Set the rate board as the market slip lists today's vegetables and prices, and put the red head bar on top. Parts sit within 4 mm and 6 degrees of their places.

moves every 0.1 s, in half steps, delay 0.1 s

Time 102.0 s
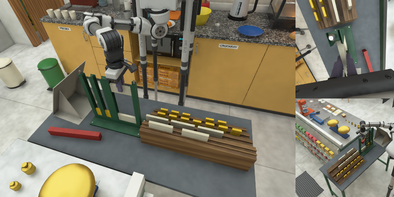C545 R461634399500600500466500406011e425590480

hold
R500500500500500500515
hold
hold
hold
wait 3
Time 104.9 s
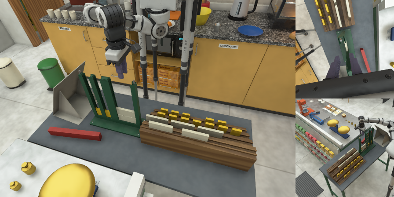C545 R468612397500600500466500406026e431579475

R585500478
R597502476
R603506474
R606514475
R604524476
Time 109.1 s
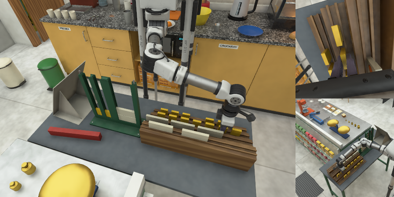C545 R576684374500600500466500406011e498610417

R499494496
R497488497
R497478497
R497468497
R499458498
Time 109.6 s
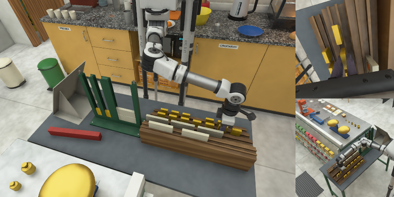C545 R575681374500600500466500406011e497609417

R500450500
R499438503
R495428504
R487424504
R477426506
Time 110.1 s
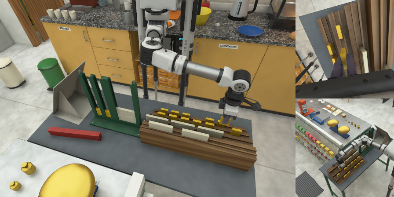C545 R575665374500600500466500406011e496601418

R464432506
R454438509
R444442510
R432446512
R421448516
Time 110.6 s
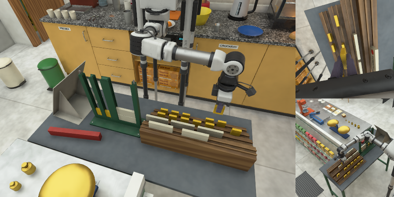C545 R563648377500600500466500406011e486592422

R413446519
R410442520
R412438519
R412438521
R412438521
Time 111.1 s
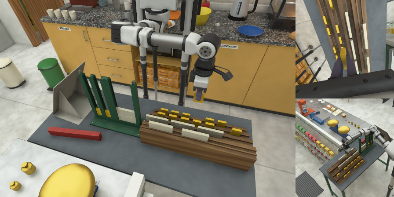C545 R540633382500600499466500406011e467584432

R412440521
R412442521
R413442519
R412442519
R410444520
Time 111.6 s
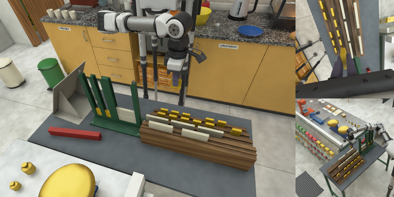C545 R517617387500600500466500406011e452578445

R408450521
R404458522
R400464523
R397472526
R394480530
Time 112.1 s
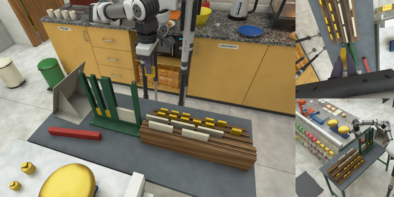C545 R491605393500600500466500406011e441575460

R394488530
R394496530
R395500531
R397500533e476496567
R404498528e485488562
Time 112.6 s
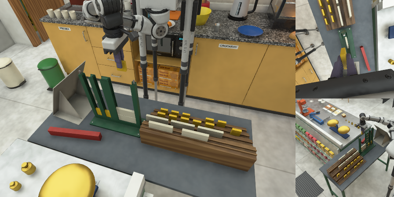C545 R463603401500600500466500406011e430579476

R413498523e486498547
R424500519
R434504516
R448510513
R457516510
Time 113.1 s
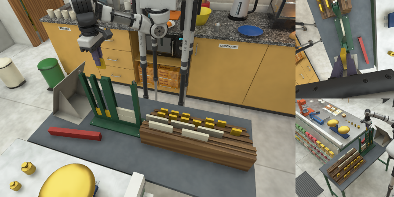C545 R442604407500600500466500406011e426579488

R467524509e496500520
R475532506e499492528
R485536505e498498520
R492534503e496508512
R497526499
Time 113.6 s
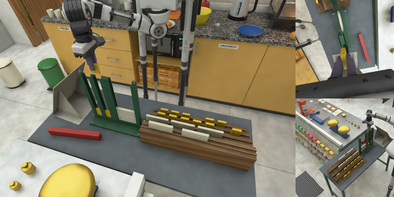C545 R435611409500600500466500406011e425580494

R499516498
R500508500
hold
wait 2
R502502499
R502506499
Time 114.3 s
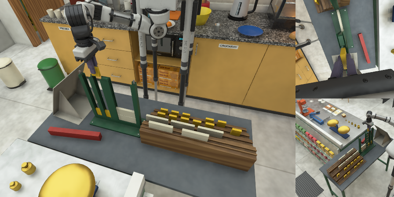C545 R435614408500600500466500406011e424582494

R502510499
R500512500
R500512500
R500510500
R500510500
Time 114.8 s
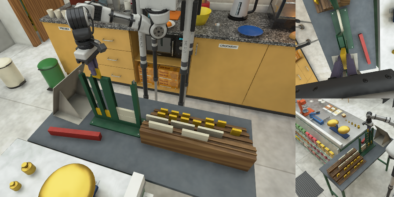C545 R435617408500600500466500406011e424583495

R500512500
R500512500
R500512500
R500512500
R500512500
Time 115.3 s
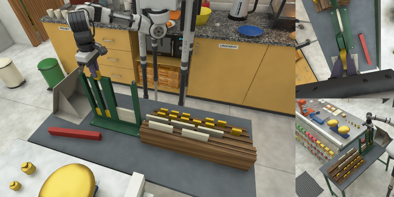C545 R435620408500600500466500406011e423584495

R500512500
R500512500
R498512501
R498512501
R500512500
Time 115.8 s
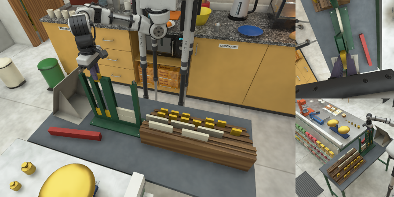C545 R435623408500600500466500406011e423586495

R502510499
R500510500
R500512500
R500512500
R500512500
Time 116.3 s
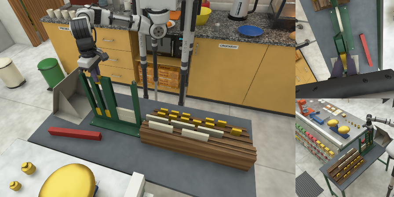C545 R435626408500600500466500406011e422587496

R500512500
R501512502
R501510502
R500510500
R499512498
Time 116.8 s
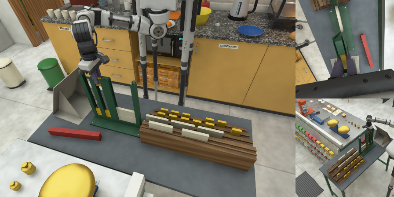C545 R435629409500600500466500406011e422589496

R500512500
R502512499
R500512500
R500512500
R500512500
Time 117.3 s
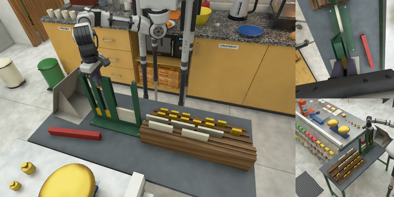C545 R435632408500600500466500406011e421590496

R500510500
hold
hold
R500500500500500500515
hold
hold
